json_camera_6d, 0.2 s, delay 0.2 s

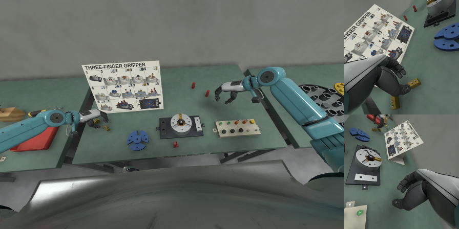R 269 -77 611, 0 53 85, -81 -49 31, 30, tips 15 24 125, 24 69 126, 7 70 125. L -403 51 657, 0 53 85, -54 71 -44, 30, tips 15 -24 124, 24 -69 125, 7 -69 125. Base. Camera 651, 0 -53 -85
{"right": {"position": [0.269, -0.077, 0.611], "rotation": [-0.583, 0.690, -0.428, -0.813, -0.493, 0.312], "gripper": 0.030, "thumb": [0.015, 0.024, 0.125], "index": [0.024, 0.069, 0.126], "middle": [0.007, 0.070, 0.125]}, "left": {"position": [-0.403, 0.051, 0.657], "rotation": [0.840, 0.462, -0.285, -0.542, 0.714, -0.443], "gripper": 0.030, "thumb": [0.015, -0.024, 0.124], "index": [0.024, -0.069, 0.125], "middle": [0.007, -0.069, 0.125]}, "base": [0.000, 0.000, 0.000]}

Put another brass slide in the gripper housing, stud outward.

{"right": {"position": [0.269, -0.077, 0.611], "rotation": [-0.583, 0.690, -0.429, -0.813, -0.492, 0.312], "gripper": 0.030, "thumb": [0.015, 0.024, 0.125], "index": [0.024, 0.069, 0.126], "middle": [0.007, 0.070, 0.125]}, "left": {"position": [-0.400, 0.062, 0.668], "rotation": [0.757, 0.556, -0.343, -0.653, 0.644, -0.399], "gripper": 0.030, "thumb": [0.015, -0.024, 0.124], "index": [0.024, -0.069, 0.125], "middle": [0.007, -0.069, 0.125]}, "base": [0.000, 0.000, 0.000]}
